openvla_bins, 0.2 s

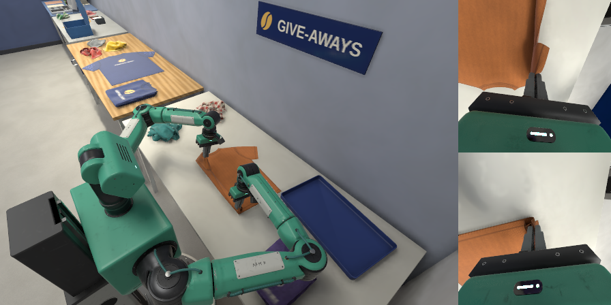R 41 244 1060, -18 78 59, -84 20 -51, 4. L -120 12 1199, -18 79 59, -84 19 -51, 3. Base. Camera 950, 0 -73 -69

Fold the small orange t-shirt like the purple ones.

133 126 131 121 122 134 9 144 123 137 124 122 135 8 128 128 128
